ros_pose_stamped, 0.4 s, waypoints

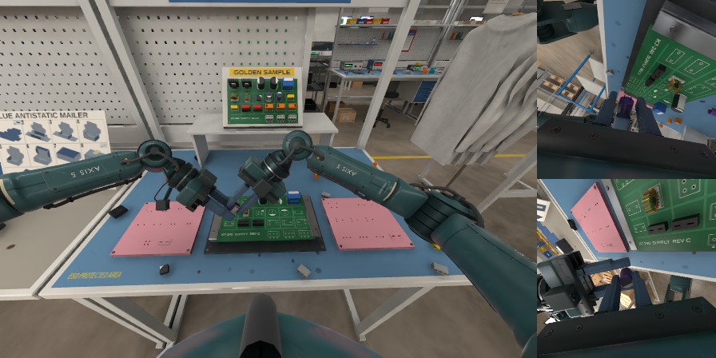R 424 68 147, -19 70 -69, -18 -72 -67, 20. L 420 85 131, -18 -72 -68, 97 0 -26, 32. Base. Camera 115 -3 479, 78 -2 -63, -3 -100 0
right_pose: {position: {x: 0.4235, y: 0.0681, z: 0.1470}, orientation: {x: -0.918, y: 0.048, z: 0.122, w: 0.374}}
right_gripper: {position: 0.0203}
left_pose: {position: {x: 0.4205, y: 0.0854, z: 0.1308}, orientation: {x: 0.609, y: 0.683, z: -0.357, w: 0.187}}
left_gripper: {position: 0.0323}
base: {forward: 0.0000, left: 0.0000, turn_left: 0.000}

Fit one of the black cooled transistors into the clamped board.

right_pose: {position: {x: 0.4282, y: 0.0623, z: 0.1434}, orientation: {x: -0.928, y: 0.054, z: 0.116, w: 0.350}}
right_gripper: {position: 0.0000}
left_pose: {position: {x: 0.4289, y: 0.1188, z: 0.1510}, orientation: {x: 0.603, y: 0.693, z: -0.352, w: 0.182}}
